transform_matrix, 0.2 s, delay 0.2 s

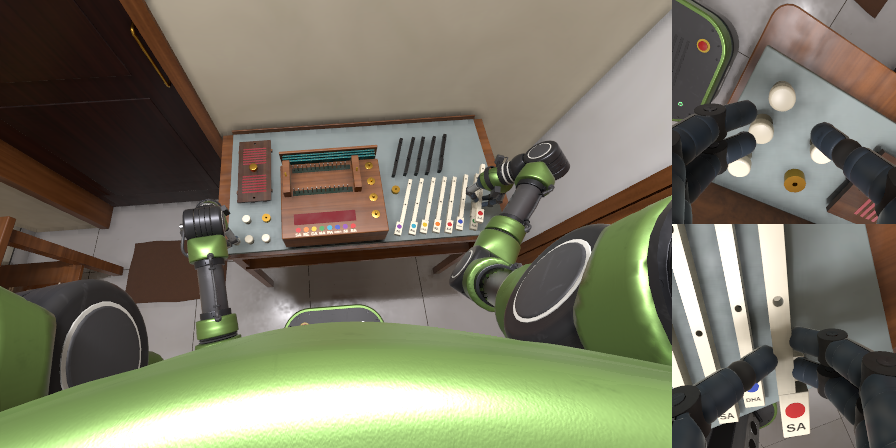R 458 -482 88, -3 -8 -100, -32 -95 8, 6, tips 0 -12 144, 12 11 146, -12 11 146. L 403 285 107, 0 0 -100, 90 43 0, 35, tips 0 26 145, 12 -26 146, -12 -26 146. Base. Camera 88 -5 918, 36 -3 -93, -8 -100 0
right matrix: 0.948 -0.316 -0.029 0.458 -0.317 -0.945 -0.078 -0.482 -0.002 0.083 -0.997 0.088; gripper: 0.006; thumb: 0.000 -0.012 0.144; index: 0.012 0.011 0.146; middle: -0.012 0.011 0.146
left matrix: -0.428 0.904 0.003 0.403 0.904 0.428 0.000 0.285 -0.001 0.003 -1.000 0.107; gripper: 0.035; thumb: 0.000 0.026 0.145; index: 0.012 -0.026 0.146; middle: -0.012 -0.026 0.146
base: 0.000 0.000 0.000

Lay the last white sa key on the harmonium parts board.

right matrix: 0.944 -0.328 -0.030 0.456 -0.330 -0.940 -0.085 -0.522 -0.001 0.090 -0.996 0.035; gripper: 0.000; thumb: 0.000 0.005 0.136; index: 0.012 -0.004 0.139; middle: -0.012 -0.007 0.139
left matrix: -0.428 0.904 0.003 0.403 0.904 0.428 0.001 0.285 -0.001 0.003 -1.000 0.107
